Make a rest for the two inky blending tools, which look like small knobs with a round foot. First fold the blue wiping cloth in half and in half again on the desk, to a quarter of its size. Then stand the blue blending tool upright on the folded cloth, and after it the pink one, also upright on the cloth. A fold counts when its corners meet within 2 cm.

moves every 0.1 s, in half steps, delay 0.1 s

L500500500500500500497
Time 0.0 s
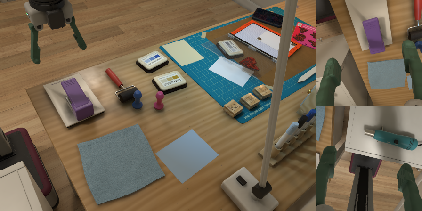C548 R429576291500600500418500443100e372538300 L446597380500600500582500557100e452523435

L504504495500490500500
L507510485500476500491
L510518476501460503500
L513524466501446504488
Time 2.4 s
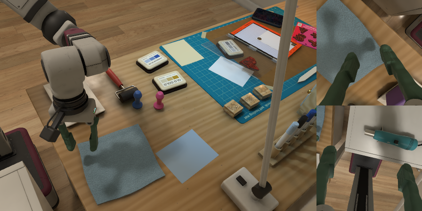C548 R429576291500600500418500443100e372537300 L466630332509599486401508488035e442590394

L515524467497446497500
L512518475497458497500
L507510484499472497500
hold
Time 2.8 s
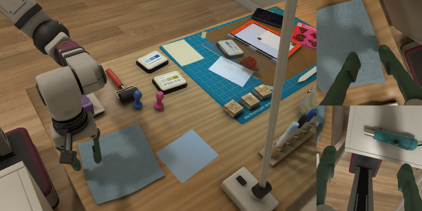C548 R429576291500600500418500443100e372537300 L468634325515598489411509456032e440591387

hold
hold
hold
L501526503
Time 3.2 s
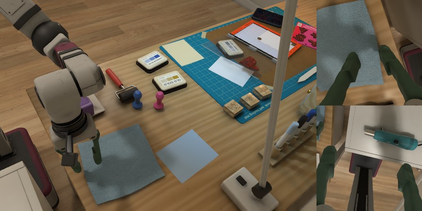C548 R429576291500600500418500443100e372537300 L469634326515598489411509456032e440591387

L501550504500502500500
L499546504
L499530502498502499492
L503514503
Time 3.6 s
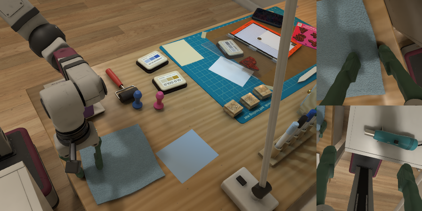C548 R429576291500600500418500443100e372537300 L469643326515598488410509457032e437594388

L507506504500500500490
L510506508
L512506508503500499490
L513504506501500498490
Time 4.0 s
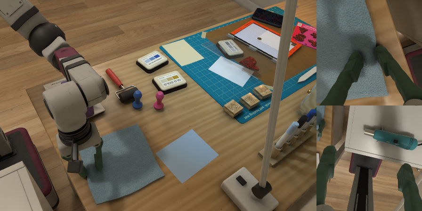C548 R429576291500600500418500443100e372537300 L470643327515598488410508457021e438593388

L513502506501500498490
L509502505500500500492
L507500504500500500495
L505500504
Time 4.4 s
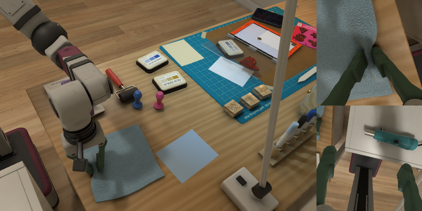C548 R429576291500600500418500443100e372537300 L472644328515598488410509457008e439593389

L504500501
L502500501
hold
hold
L508478502
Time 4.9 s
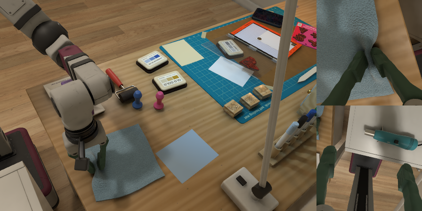C548 R429576291500600500418500443100e372537300 L472644328515598488410509457007e439592389

L515456507499500502500
L522450511
L531454514499502504500
L541462517
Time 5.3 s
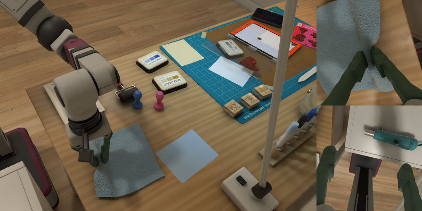C548 R429576291500600500418500443100e372537300 L476635330514598488410508457007e445587391

L546470519499502504500
L551482523497504503500
L555492524497504503500
L553506526499502504500
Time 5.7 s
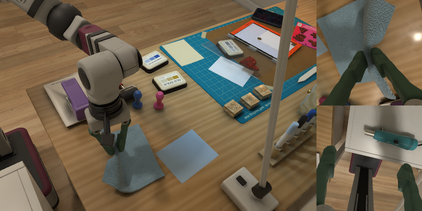C548 R429576291500600500418500443100e372537300 L487629335511598486409504459007e451580393

L551520525499502502500
L544528519499502502500
L535532516499502502500
L525536512497502501500
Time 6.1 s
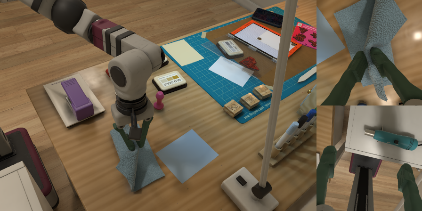C548 R429576291500600500418500443100e372537300 L498634339507599485408501461007e453576391

L516536507498502499517
L507522504
hold
L500500500
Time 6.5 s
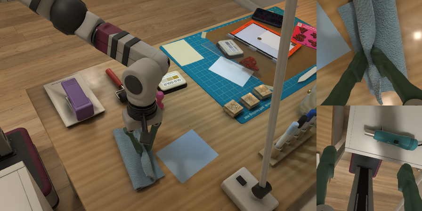C548 R429576291500600500418500443100e372537300 L501640341507598484408500462008e453576389

hold
hold
hold
hold
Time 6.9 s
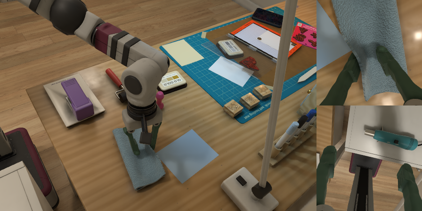C548 R429576291500600500418500443100e372537300 L501640341507598484408500462024e453576389

L515496507500500500530
L525488514500502500534
L518464514502510501500
L502450513504522499530
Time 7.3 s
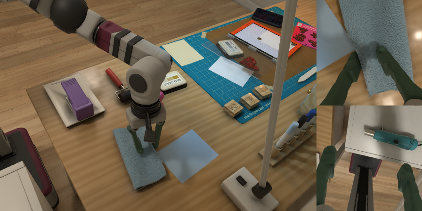C548 R429576291500600500418500443100e372537300 L505638343507599484407500463025e455572389

L489466515505542497500
L478492522508560496516
L476504524508566494500
L476506524508566494496
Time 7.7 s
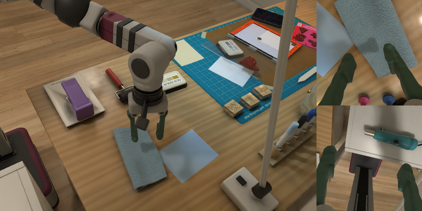C548 R429576291500600500418500443100e372537300 L502632347504599487400504499050e455573395

L476506522506566494500
L476506522506566494496
L476504522504566493500
L476504522502566492495
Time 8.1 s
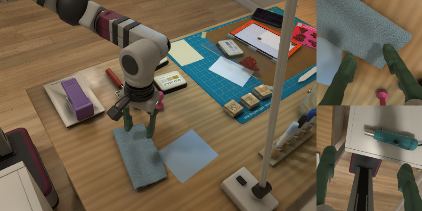C548 R429576291500600500418500443100e372537300 L497633352504599490413509548043e453576402

L476504522503566490500
L476504522501564492500
L480504517500554494500
L487504513500540494500
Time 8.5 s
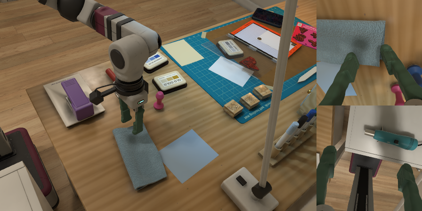C548 R429576291500600500418500443100e372537300 L491634357506599488451513586038e451578410

L494502506501522498500
L497500501500506500497
L500500500500500500497
L500500500500498500497
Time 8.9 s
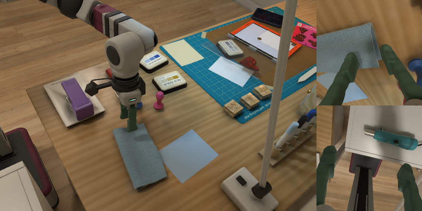C548 R429576291500600500418500443100e372537300 L490635358506599487460514591038e450578412

hold
hold
hold
hold
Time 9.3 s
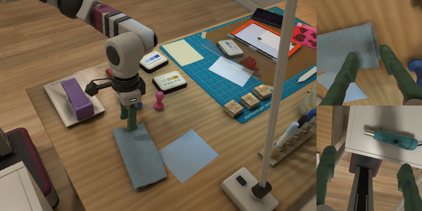C548 R429576291500600500418500443100e372537300 L490635358506599487460514590035e450578412

L503518499
L506536496
L506534496500502500500
L503526497
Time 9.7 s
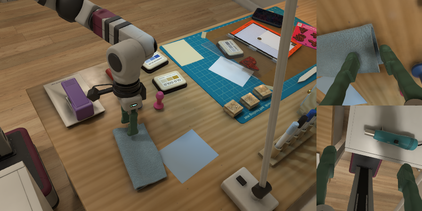C548 R429576291500600500418500443100e372537300 L491640357506599487460514591035e449580409

L502522501
L500518500500500500492
L501510496
L502508492500500500490
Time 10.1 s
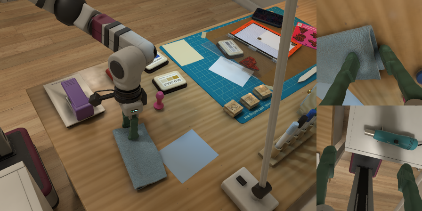C548 R429576291500600500418500443100e372537300 L492643357506599488460514591032e449581407

L504508489
L506506487500498500490
L506504487500498500490
L506502489500500500490
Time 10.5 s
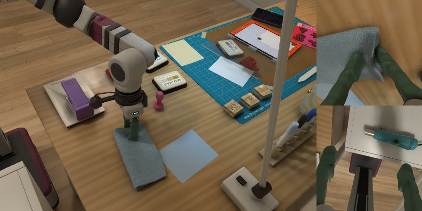C548 R429576291500600500418500443100e372538300 L492643355506599488460514590015e449581405

L505502491500500500492
L505502491500500500494
L502502492500500500495
L501502496
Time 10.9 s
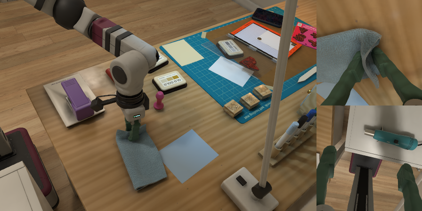C548 R429576291500600500418500443100e372537300 L493643353506599487460514591008e450581403

L501502498
hold
hold
L504480493498500499500
L507458484496500499500
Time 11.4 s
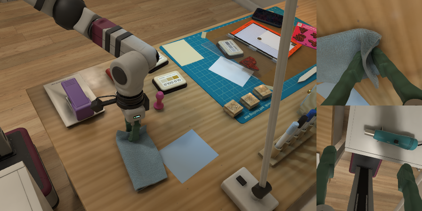C548 R429576291500600500418500443100e372537300 L493643352506599487460514590008e450581403

L512450475495500496500
L515452467493500496500
L517458459490502497500
L520468452490500497500
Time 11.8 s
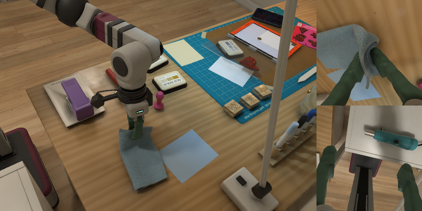C548 R429576291500600500418500443100e372537300 L497631345508598481460520590006e453577400

L524484447489500494500
L526498445487500494500
L522514451489500494500
L517528459489500494500
